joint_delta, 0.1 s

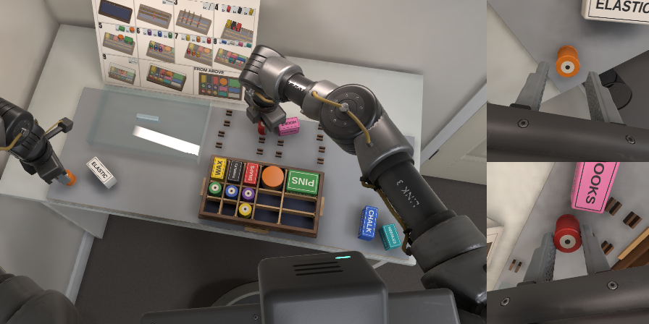R joints 80 -13 -121 36 -64 17 25, 608 -22 49, 0 0 -100, -86 -51 0, 30. L joints 92 53 -125 84 -57 5 -118, 507 489 80, 0 0 -100, -86 -51 0, 44. Torso joints 815. Base. Camera 103 57 1113, 35 -2 -93, -8 -100 -1

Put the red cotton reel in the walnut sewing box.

R505503505509496497503496 B500500500
